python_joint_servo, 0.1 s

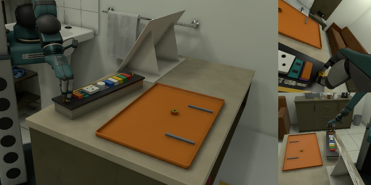R joints 88 17 133 -8 0, 88 -462 65, 0 -2 -100, 3 -100 2, 8, tips 16 30 124, 16 62 125, 7 44 63. Torso joints 559. Base. Camera -97 -1274 475, 44 79 -43, 89 -46 6
arm.servo_j([1.542, 0.289, 2.321, -0.138, -0.008])
arm.gripper.move(0.008)
arm.move_thumb(0.016, 0.030, 0.124)
arm.move_index(0.016, 0.062, 0.125)
arm.move_middle(0.007, 0.044, 0.063)
torso.move(0.559)
base.move(0.000, 0.000, 0.000)

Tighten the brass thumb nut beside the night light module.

arm.servo_j([1.547, 0.296, 2.306, -0.129, -0.006])
arm.gripper.move(0.000)
arm.move_thumb(0.018, 0.052, 0.117)
arm.move_index(0.019, 0.043, 0.118)
arm.move_middle(0.007, 0.045, 0.063)
